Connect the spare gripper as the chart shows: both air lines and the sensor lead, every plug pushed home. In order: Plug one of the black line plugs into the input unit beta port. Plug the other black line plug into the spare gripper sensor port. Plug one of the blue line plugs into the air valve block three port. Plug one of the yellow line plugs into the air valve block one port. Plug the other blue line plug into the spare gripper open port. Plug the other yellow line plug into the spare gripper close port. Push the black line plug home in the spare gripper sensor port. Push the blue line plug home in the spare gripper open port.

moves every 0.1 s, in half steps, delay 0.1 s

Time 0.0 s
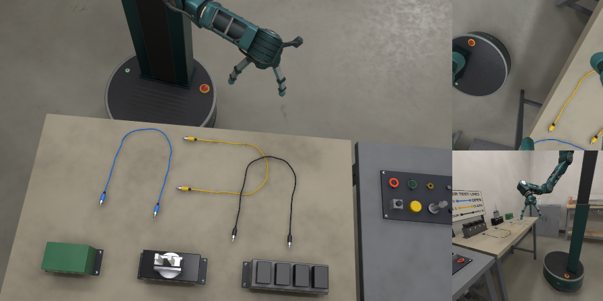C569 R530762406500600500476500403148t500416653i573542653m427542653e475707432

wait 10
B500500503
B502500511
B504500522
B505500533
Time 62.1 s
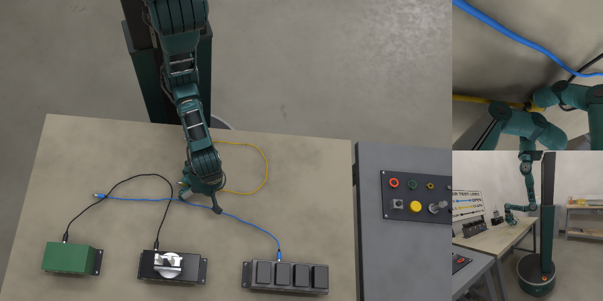C569 R479804335449586508415449513024t500529607i514508636m486508636e474749396

Rt500500498
hold
hold
R500506500499500494500
R500512500498500486500
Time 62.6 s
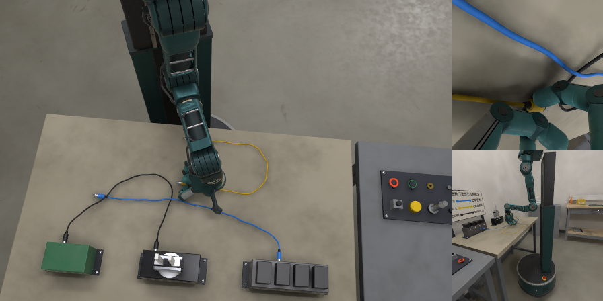C569 R479804335449586507415449513024t500529605i514508636m487508636e474749396

R500512500497500477500t500500501
R502510500497500472500t500500502
R502508500498500482500i491495495m509495495
R502508500499500494500
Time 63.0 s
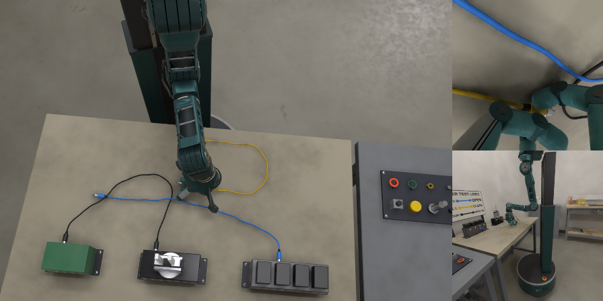C569 R479805335464593505408463514022t500530606i512507634m488507633e476748400

hold
Rt500500499m509495496
R502504500502500502500t500500498
R504486500503498508500
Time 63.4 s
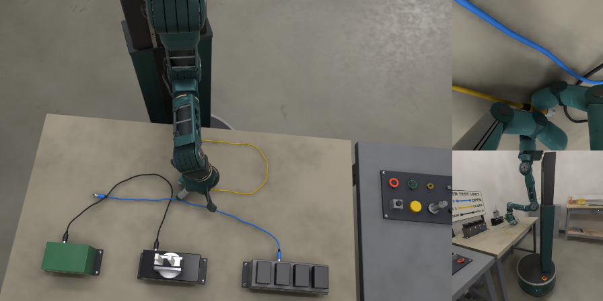C569 R479805335466594504407466514022t500529606i512507633m488507633e477748401

R512464497502496514500
R538446484502482520500
R565440475501466522500t500500501
R584454469500458516500t500500502
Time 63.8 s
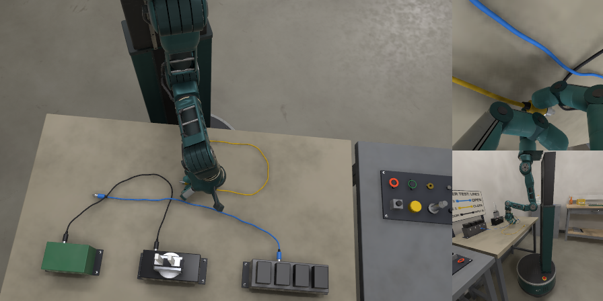C569 R483798333457590503410456507021t500529605i512507635m488507635e475749396

R592472466499454510500
R597488465500450504500
R599496463502450500500
R597500463502450498500
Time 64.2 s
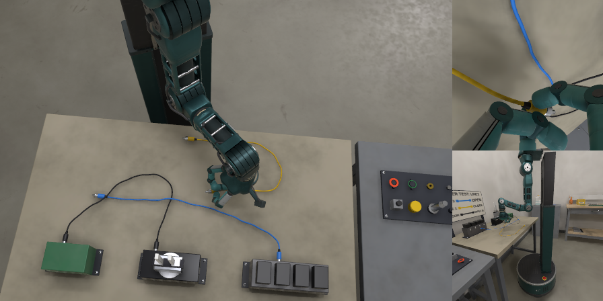C569 R502791326450585485418448477021t500529607i512507635m488507635e479750382

R597500465500450498500
R597500465500450498500
R595500463502450498500
R595500461502450498500
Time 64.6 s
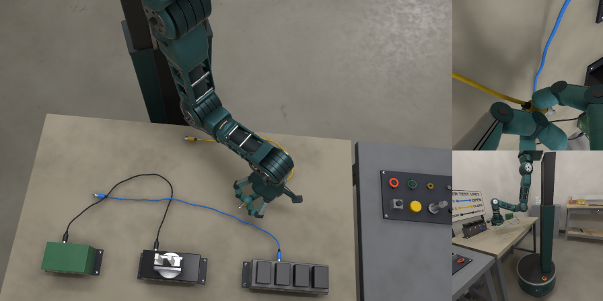C569 R524791317459585468433448448022t500530607i512507635m488507635e490748371

R595500461500450498500
R593498462500450498500
R593498462500448498500
R593498462502448498500
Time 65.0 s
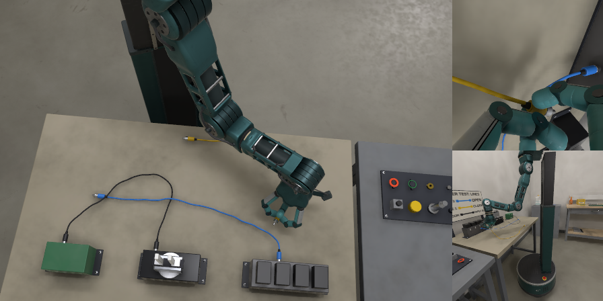C569 R545791308474586456457449426022t500530607i512507635m488507635e503743362

R591502462502450498500
R578520455506458497500
R558536448510468497500
R531538457512484497500
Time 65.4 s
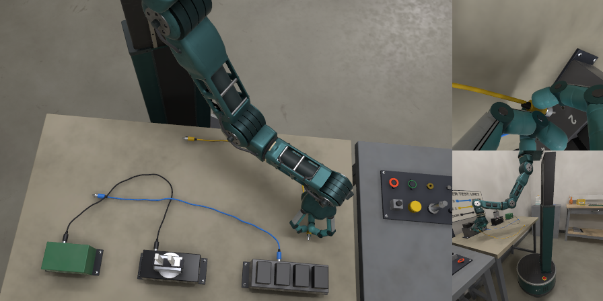C569 R565793299492587452487451414021t500529607i512507635m488507635e516735352

R507532473510494497500
R498518486
hold
hold
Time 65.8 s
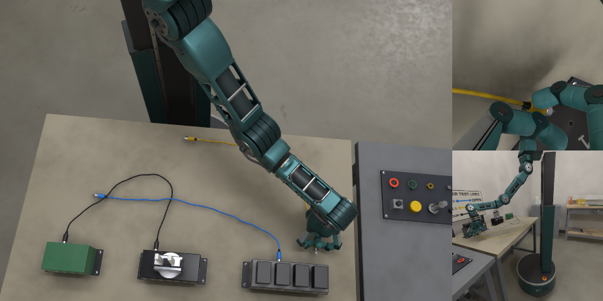C569 R569799292497590457493457410021t500530607i512507635m488507635e522727344

hold
hold
R493492489508500501500
R488482479514500500500
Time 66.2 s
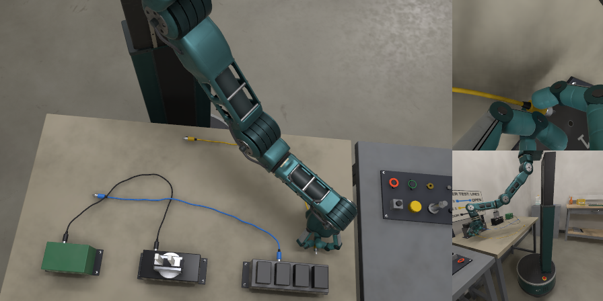C569 R569799292497590457493457410021t500529607i512507635m488507635e522727344

R489482473512502499500
R491488473510500499500
R496494479
R500498486
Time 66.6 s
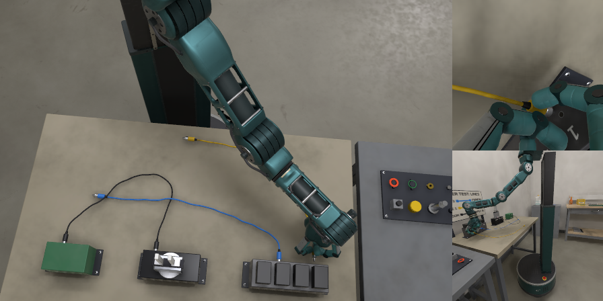C569 R567796287497594466493465406021t500530607i512507635m488507635e523720336

R499500490
R499498492
R499494490
R499492488
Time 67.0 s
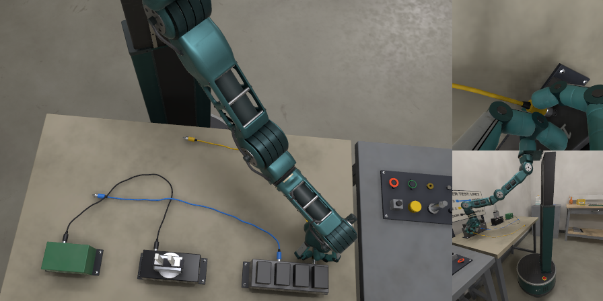C569 R567796285497594466493466406021t500530607i512507635m489507635e524717334

hold
hold
hold
hold
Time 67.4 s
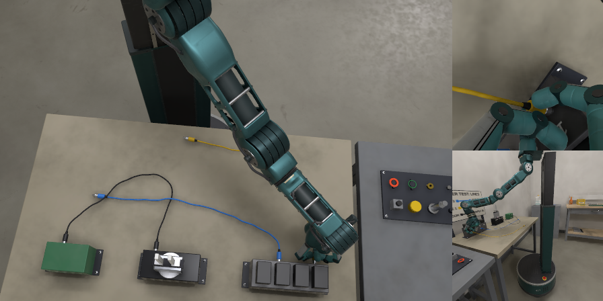C569 R567795284497594466493466406021t500529607i512507635m489507635e524716333

hold
R499498490
R500496486
R498496482
R498496480498502500500
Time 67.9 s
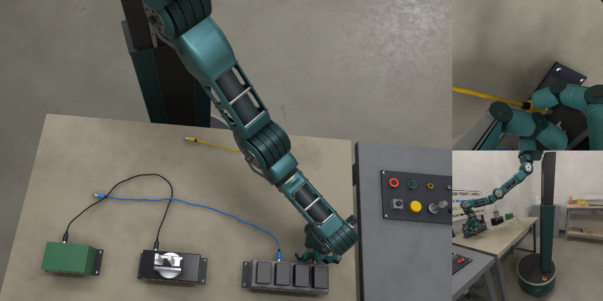C569 R567795283497594467493467406021t500530607i512507635m489507635e525715332

R499496478
R499496478
R499496476t500500498
R499494474496500500500t500498497
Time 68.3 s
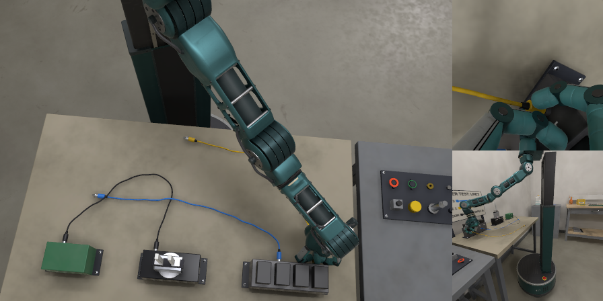C569 R567795282497594467493467406021t500529606i512507634m489507635e526711330

R500502496500500500500t500496499
Rt500497498
Rt500500499
hold
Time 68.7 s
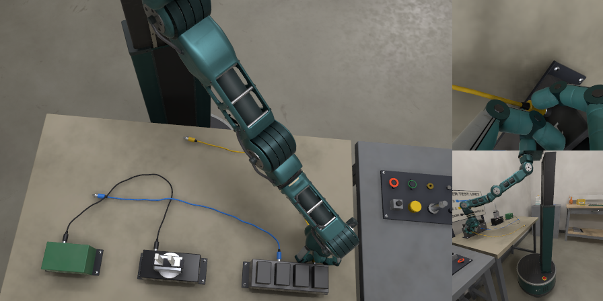C569 R567796282497594467493467406019t500526604i512507634m489507634e527710330

hold
hold
R500500500
R501500506
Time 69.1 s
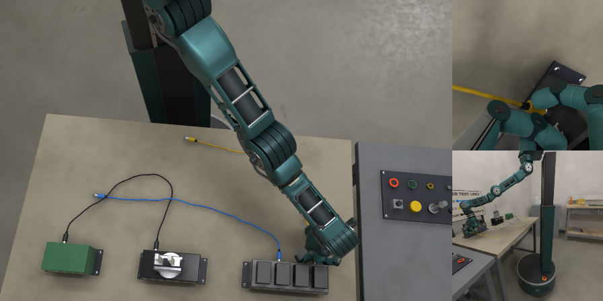C569 R567796282496594467493466406020t500527603i512507634m489507635e527710329

R499502506
R499502506
hold
hold
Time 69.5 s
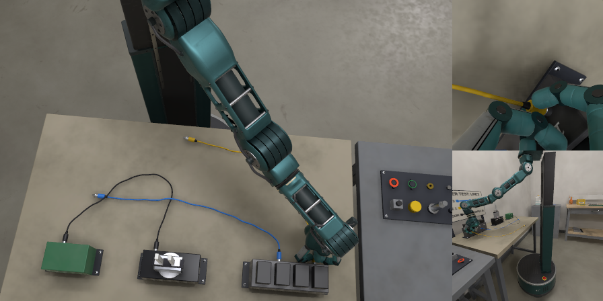C569 R567796283497594466493466406020t500528603i512507635m488507635e525714332

hold
Rt500502502i511506502m488507504
Ri516509509m484509509
Rt500502503i516509508m483510508
Ri501501505m497501505
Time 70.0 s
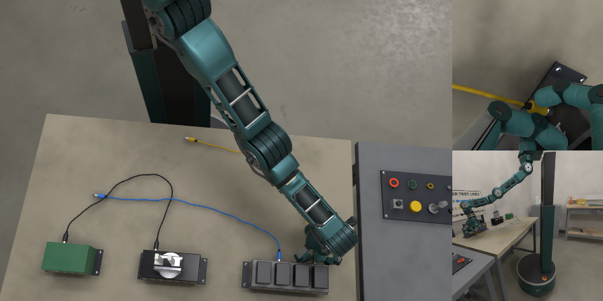C569 R567796283497594467493467406031t500529604i518511637m482511638e525714332

R498500498i492495503m508495503
R498500498i492495503m508495503
Ri491495502m509495502
Rt500499499i494497503m505497503
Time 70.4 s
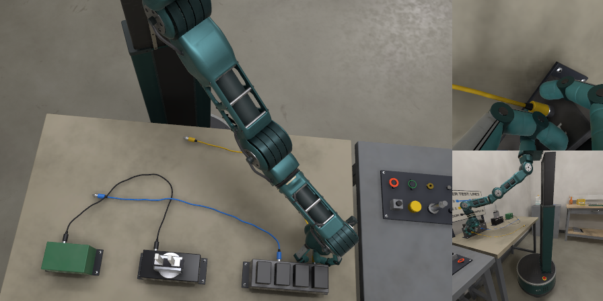C569 R567796283497594467493467406034t500530606i519511644m480511645e525714332

Ri497498503m503498503
Ri500500504m500500504
Rt500500501i503502505m497502505
Ri504502504
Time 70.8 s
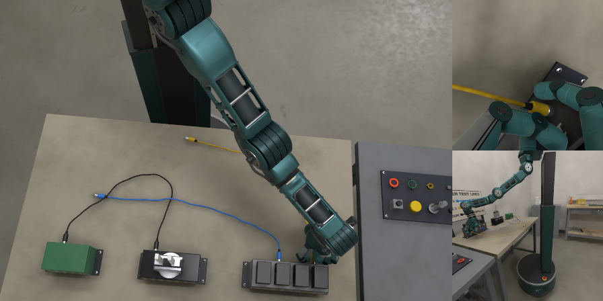C569 R567796283497594467493466406029t500529606i517510651m482510651e525714332

R500498500m498501502
R503488506492500501500
R502476514484500500500
R502470520478500499500
R501468524476500501500
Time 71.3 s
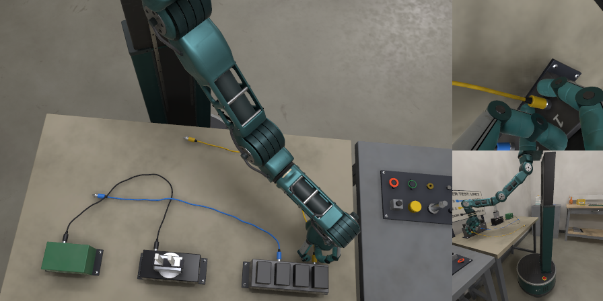C569 R567792285497591459493459409032t500529606i519511652m481511653e523721337

R501470526478500501500
R502482518486500502500
R501494508494500501500
hold
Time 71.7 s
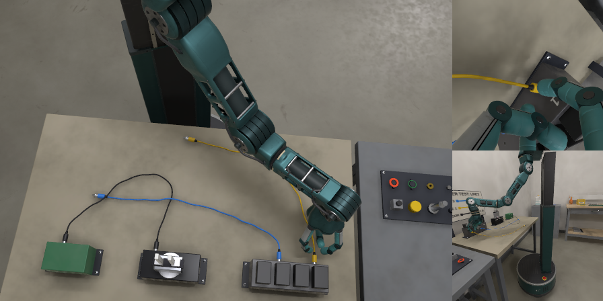C569 R568787289496585448494447415032t500529606i519511652m481511653e519730347

hold
hold
R500492500e500490500
R500476500e500476500
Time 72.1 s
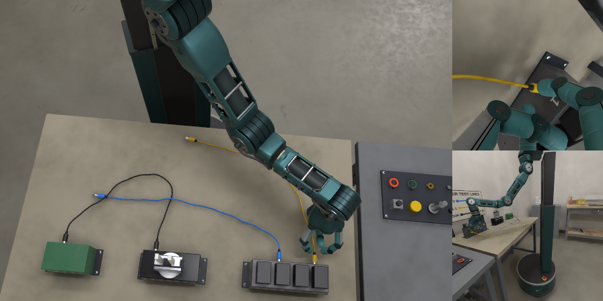C569 R568787289496585447494447415032t500529606i519511652m481511653e519731348

R500460500e500464500
R500452500e500458500
R500448500e500456500
R500452500e500456500
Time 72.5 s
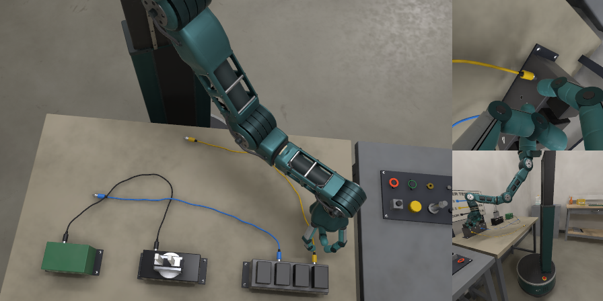C569 R568778289496585447494447415032t500529606i519511652m481511653e519724348

R500462500e500458500
R500476500e500462500
hold
hold
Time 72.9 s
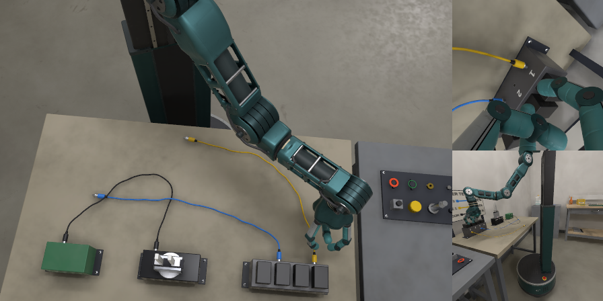C569 R568770289496585447494447415032t500529606i519511652m481511653e519714348

hold
hold
hold
B499500498
B493500489
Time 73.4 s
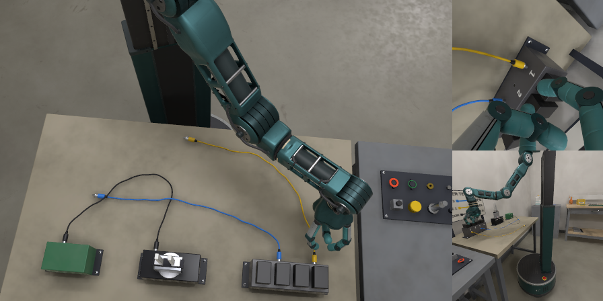C569 R568771289496585447494447415032t500529606i519511652m481511653e519714348

B483500472
R496496502 B473501456
B465502443
R494494506 B461502437
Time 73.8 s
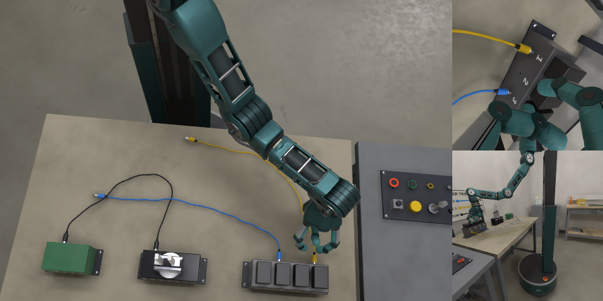C569 R557771288491585448487448416032t500529606i519511652m481511653e513714351

B460502436
B462502439
B468502447
B476501460
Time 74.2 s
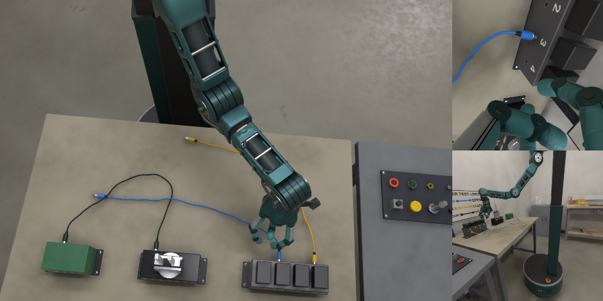C569 R529770292482585450471447420032t500529606i519511652m481511653e499714361

B486501478
R503502495
hold
R503504495
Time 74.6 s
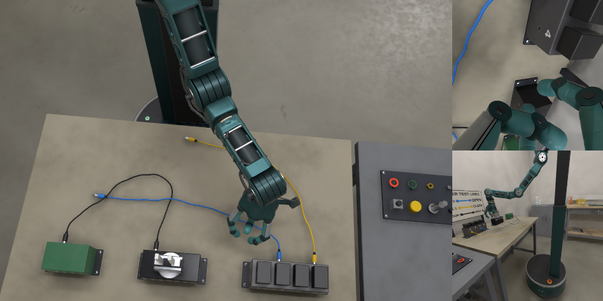C569 R519770294478585452465447423032t500529606i519511652m481511653e493714365

hold
hold
hold
hold
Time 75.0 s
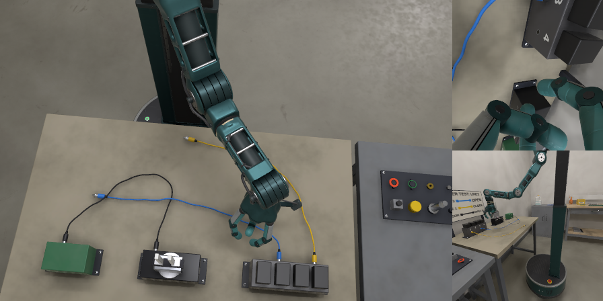C569 R520771293478585452465447423032t500529606i519511652m481511653e494714365

hold
hold
R477506506500510500500t500482516i503502485m497502485
R446512517500520500500t500455529i505503487m495503487
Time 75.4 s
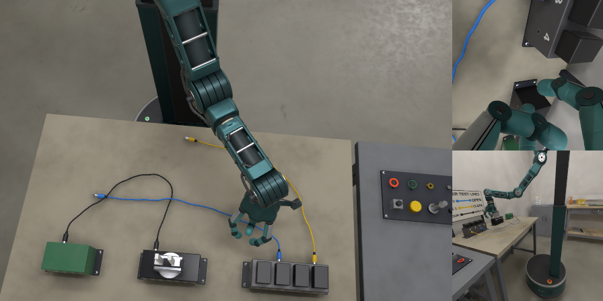C569 R519771293478585452465447423032t500529606i519511652m481511653e494714365

R416518528500530500500t500454526i505503488m495503488
R395522533500538500500t500466516i503502495m497502495
R387524533500542500500t500481505m499500497
R387526533500542500500
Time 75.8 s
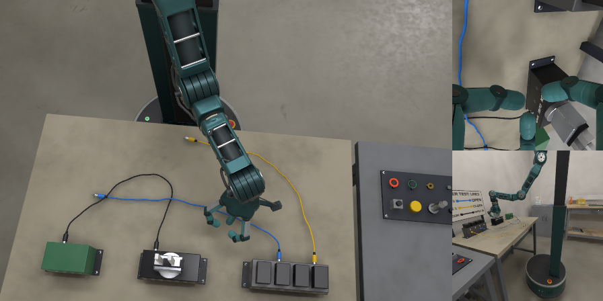C569 R502774299468585458449447432029t500484635i522513638m478513638e485721372

R387526533500542500500
R387524533500542500500
R387526533500544502500
R386528531500544502500
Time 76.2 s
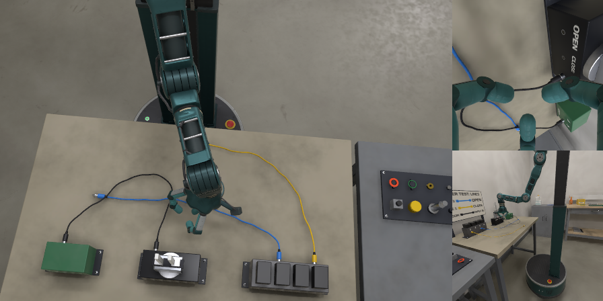C569 R477780307458586470430448451034t500475637i522513637m478513637e475727380

R386526531500542500500
R384524532500542500500
R384526532500542500500
R386526531500542500500
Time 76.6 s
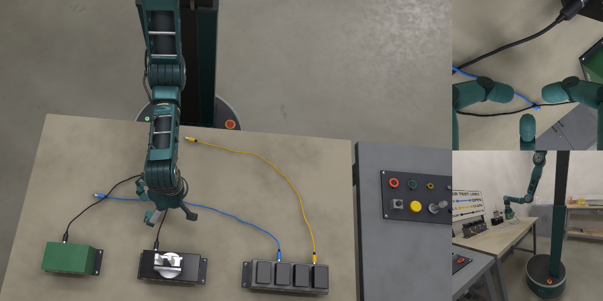C569 R451786315450586486417449477034t500475637i522513637m478513637e467729385

R389526533500540502500
R396526529500538502500
R423522521500528500500
R452514514500518500500
